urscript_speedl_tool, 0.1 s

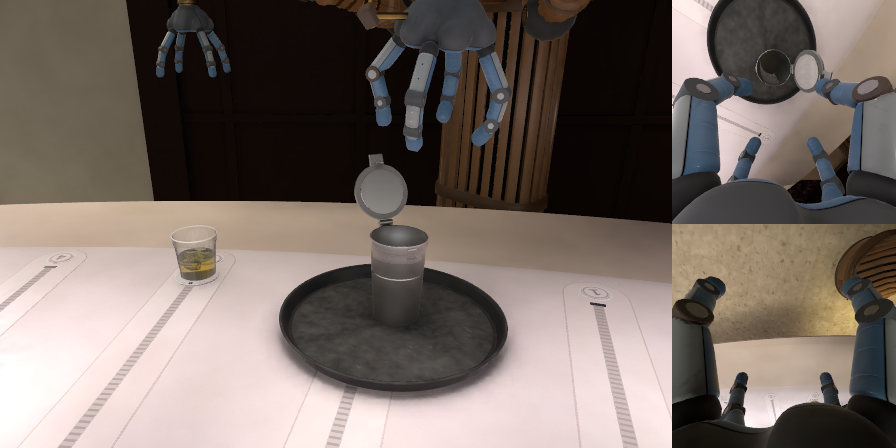R -431 120 1636, 0 100 0, 66 0 -76, 195, tips 0 -110 179, 109 0 179, 0 109 179, -109 0 179. L 134 130 737, -5 99 15, -89 -11 43, 120, tips 0 70 179, 69 0 179, 0 -70 179, -70 1 179. Camera 1442, 0 36 93, 100 1 0

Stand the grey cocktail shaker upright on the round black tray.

speedl(in_tool([-0.007, 0.001, 0.002, 0.00, 0.00, 0.00]), a=5) # right
rq_move(0) # right
set_thumb([0.000, 0.000, 0.000]) # right
set_index([0.000, 0.000, 0.000]) # right
set_middle([0.000, 0.000, 0.000]) # right
set_ring([0.000, 0.000, 0.000]) # right
speedl(in_tool([-0.020, -0.003, -0.007, 0.00, 0.00, 0.00]), a=5) # left
rq_move(98) # left
set_thumb([0.000, 0.000, 0.000]) # left
set_index([0.000, 0.000, 0.000]) # left
set_middle([0.000, 0.000, 0.000]) # left
set_ring([0.000, 0.000, 0.000]) # left
